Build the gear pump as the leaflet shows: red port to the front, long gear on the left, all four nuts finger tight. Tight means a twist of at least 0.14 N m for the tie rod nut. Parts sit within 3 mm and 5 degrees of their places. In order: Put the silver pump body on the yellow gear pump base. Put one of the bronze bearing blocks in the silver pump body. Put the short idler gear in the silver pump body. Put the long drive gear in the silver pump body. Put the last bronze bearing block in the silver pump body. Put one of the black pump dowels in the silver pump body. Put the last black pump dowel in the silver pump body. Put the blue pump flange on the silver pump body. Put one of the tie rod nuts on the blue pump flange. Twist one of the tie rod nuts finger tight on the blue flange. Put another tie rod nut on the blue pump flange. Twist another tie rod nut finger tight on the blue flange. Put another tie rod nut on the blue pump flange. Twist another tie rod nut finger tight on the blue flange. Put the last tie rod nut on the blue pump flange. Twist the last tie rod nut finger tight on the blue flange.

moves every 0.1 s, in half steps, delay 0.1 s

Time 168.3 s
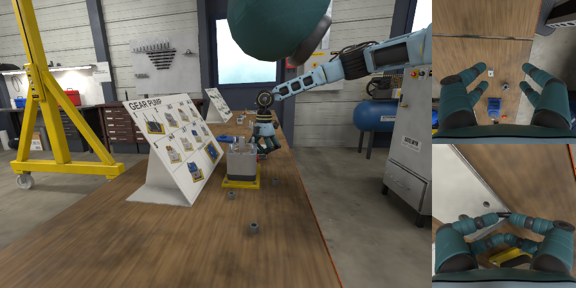C515 R545567448497600497564500423013t519485609i519515608m481506608r481494608e615486426 L493495257502600499598498482057t518537631i519464631m481463631r481537631e535472201

Rt500498500i500502500m500502500r500498500
Rt500495500i500505500m500504500r500495500
Rt500493500i500507500m500512500r500488500
Rt500496500i500503500m500512500
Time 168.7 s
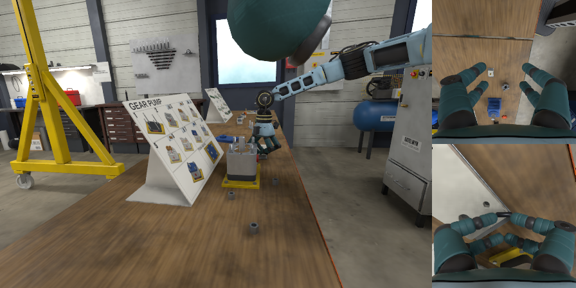C515 R545567448497600497564500423018t519482609i519517608m481509608r481491608e615486426 L493495257502600499598498483057t518537631i519464631m481463631r481537631e535472201

Ri500501501m500510501r500491501
hold
hold
hold
R501494498i500501500
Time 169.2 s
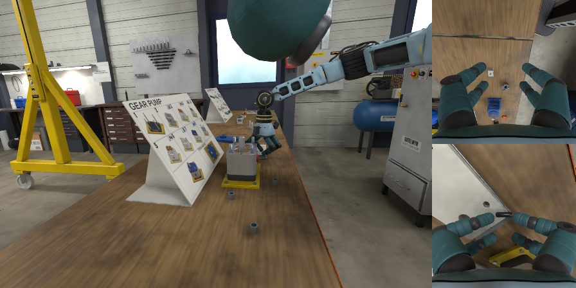C515 R545567448497600497564500423024t519480609i519520609m481520609r481480609e615486426 L493495257502600499598498483057t518537631i519464631m481463631r481537631e535472201

R501484498
R504472498
R507462498
R508462499503508502500
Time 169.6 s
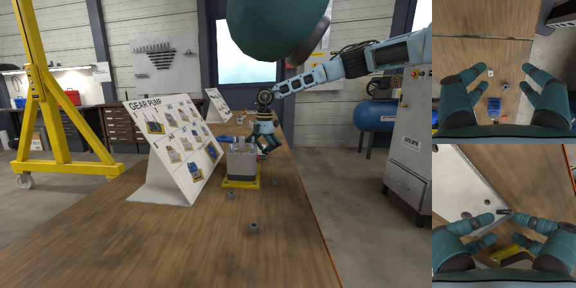C515 R545564448497600497564500423024t519480609i519520609m481520609r481480609e615485426 L493495257502600499598498483057t518537631i519464631m481463631r481537631e535472201

R510466500507522508500
R511476498512540514500
R512480497517558521500
R514486495519570527500
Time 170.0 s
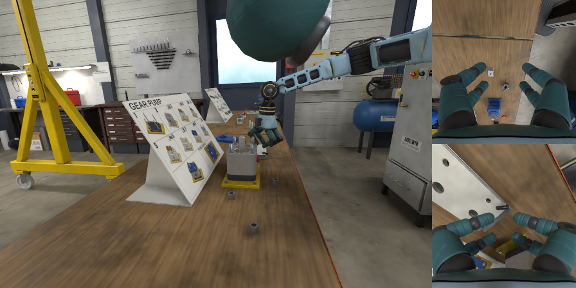C515 R546559448492600503552507415024t519480609i519521609m481520609r481480609e621482427 L493495257502600499598498483057t518537631i519464631m481463631r481537631e535472201

R512486494517576533500
R513488493515576537500
R513488493512576540500
R515488494510574543500
